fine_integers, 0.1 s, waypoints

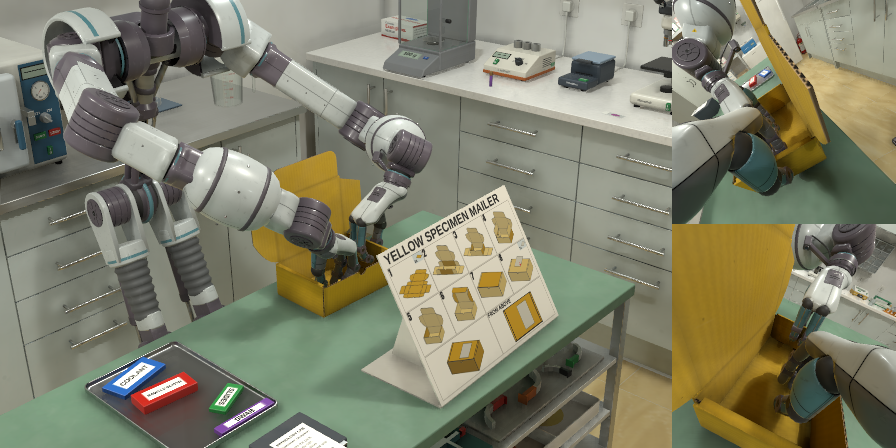R 677 -35 906, -18 2 -98, 1 100 2, 20, tips 22 38 153, 30 78 154, 6 79 155. L 667 107 928, 0 0 -100, 1 100 0, 8, tips 22 -44 152, 30 -72 154, 6 -73 153. Base. Camera 1962 -1328 1905, -63 65 -42, 72 69 -2
67651,-3476,90590,-100,-29560,-340,2031,2155,3781,15310,2967,7828,15438,582,7877,15473,66745,10696,92848,161,31403,-23,763,2190,-4442,15220,2993,-7196,15359,583,-7294,15321,0,0,0

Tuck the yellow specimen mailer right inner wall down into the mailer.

67690,-3498,90095,-74,-29500,-226,2382,2144,3744,15368,2963,7805,15504,468,8528,15767,66827,10721,92657,147,31411,-13,1488,2185,-4003,15204,2994,-7745,15358,582,-7861,15316,11,12,2
